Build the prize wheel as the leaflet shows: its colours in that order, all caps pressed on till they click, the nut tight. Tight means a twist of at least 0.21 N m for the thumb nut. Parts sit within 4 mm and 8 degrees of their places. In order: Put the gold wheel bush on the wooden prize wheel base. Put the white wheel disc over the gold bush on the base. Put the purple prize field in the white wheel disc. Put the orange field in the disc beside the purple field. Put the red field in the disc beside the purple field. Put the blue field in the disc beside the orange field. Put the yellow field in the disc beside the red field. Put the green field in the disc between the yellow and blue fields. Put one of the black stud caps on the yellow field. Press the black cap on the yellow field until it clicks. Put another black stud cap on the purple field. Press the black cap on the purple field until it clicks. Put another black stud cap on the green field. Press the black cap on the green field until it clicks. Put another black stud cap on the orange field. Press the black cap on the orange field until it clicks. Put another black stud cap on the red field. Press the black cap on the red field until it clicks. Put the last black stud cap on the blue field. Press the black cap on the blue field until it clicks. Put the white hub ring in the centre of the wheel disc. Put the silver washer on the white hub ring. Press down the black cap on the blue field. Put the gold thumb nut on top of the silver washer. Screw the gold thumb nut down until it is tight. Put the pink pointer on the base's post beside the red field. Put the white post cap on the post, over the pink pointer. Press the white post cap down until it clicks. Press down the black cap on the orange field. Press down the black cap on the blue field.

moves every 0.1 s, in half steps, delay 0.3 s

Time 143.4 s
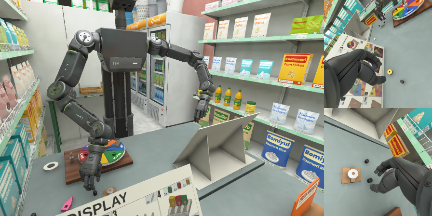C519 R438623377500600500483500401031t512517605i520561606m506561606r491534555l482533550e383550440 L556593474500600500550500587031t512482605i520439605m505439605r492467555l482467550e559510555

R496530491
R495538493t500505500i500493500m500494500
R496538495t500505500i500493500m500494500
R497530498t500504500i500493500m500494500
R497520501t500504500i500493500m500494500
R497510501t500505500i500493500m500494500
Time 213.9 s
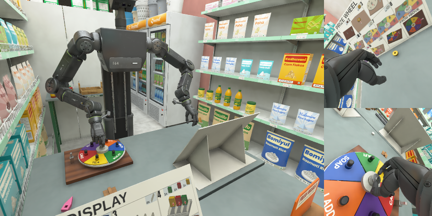C519 R426616434500600500550500413013t514521591i514556593m505538553r492535548l482534544e349553487 L548605487500600500429500570031t513483605i520439606m506439606r491466556l482467550e547527570

hold
hold
R499498502t501508496i502490496r500501499l500501499
Rt500503499i500497499r500501500l500501500
R499494502t500499500i500501500r500499500l500500501
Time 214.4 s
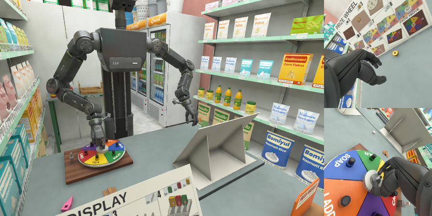C519 R426618434500600500550500413013t514521591i514556593m505538553r492535548l482534544e350553488 L548605487500600500429500570031t513483605i520439606m506439606r491466556l482467550e547527570

R497488501t500498500r500499500l500499501
R497478501t500497500i500502500
R497468501t499495500i499507500m500499503r500500502l500500501
R499464502t499495499i499508499m500499506r500499503l501499503
R499464502t500497500m500499506r499501504l500499503
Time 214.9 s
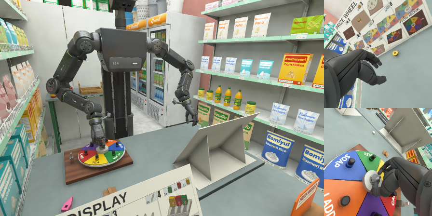C519 R426617434500600500550500413015t514520591i514556593m505538553r492534548l482534544e350553488 L548605487500600500429500570031t513483605i520439606m506439606r491466556l482467550e547527570

Rt500499500i500502499m500500505r500500505
R499486502m500500504l500500501
Rr500499503l501500501
Rr500500502l501500501
Rl500500501
